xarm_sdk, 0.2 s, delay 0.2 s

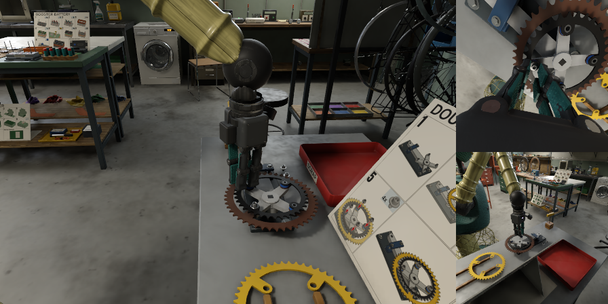R 531 -467 965, 0 0 -100, -50 -86 0, 17. Base. Camera 75 -714 1312, 74 47 -48, 53 -85 0
arm.set_servo_cartesian([531.5, -467.3, 965.3, 179.7, 0.0, -30.3])
arm.set_gripper_position(128)
base.move(0.0, 0.0, 0.0)

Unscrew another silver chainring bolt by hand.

arm.set_servo_cartesian([530.6, -468.8, 965.5, 180.2, 0.1, -21.4])
arm.set_gripper_position(60)
